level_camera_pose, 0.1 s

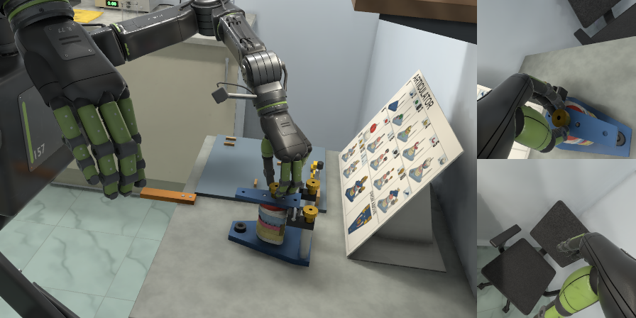R -128 266 457, 0 100 0, 73 0 -68, 96, tips 15 -12 123, 21 106 124, 4 106 125, -13 107 122, -28 104 102. L 109 514 810, 0 100 0, -54 0 84, 21, tips 15 -29 124, 24 -65 125, 6 -64 125, -10 -43 56, -22 -42 51. Base. Camera 645, 3 49 87, 100 -7 0
R468566364500600500573500432096t500500500i500500500m500500500r500500500l500500500 L527629452500600500446500584021t500500500i500500500m500500500r500500500l500500500 B500500500

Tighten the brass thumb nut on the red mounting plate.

L527629452500600500477500597006t500486497i499505499m500506498l501501501
